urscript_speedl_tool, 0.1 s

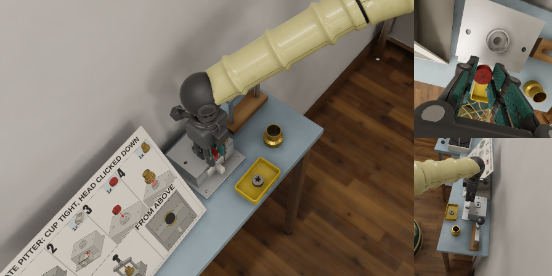R -75 988 540, 0 100 0, 67 0 75, 26. Camera 1118, -7 86 50, 100 9 0

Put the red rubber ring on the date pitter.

speedl(in_tool([0.136, 0.032, 0.036, 0.00, 0.00, 0.00]), a=5)
rq_move(205)
